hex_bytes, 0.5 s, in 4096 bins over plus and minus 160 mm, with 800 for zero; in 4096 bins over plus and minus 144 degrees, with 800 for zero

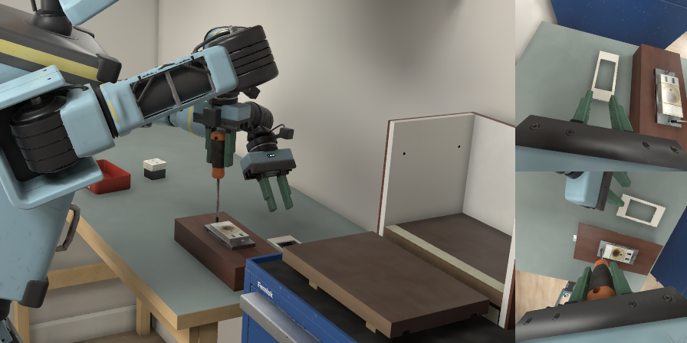R -51 525 1699, 0 100 -1, 84 -1 -54, 33. L 82 642 1763, 32 77 -56, -87 0 -49, 30. Base. Camera 728, 2 31 95, 100 -5 0

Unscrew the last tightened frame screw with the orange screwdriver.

7EB7DE7F17F9803470FFF800800800800800800BA5800800800
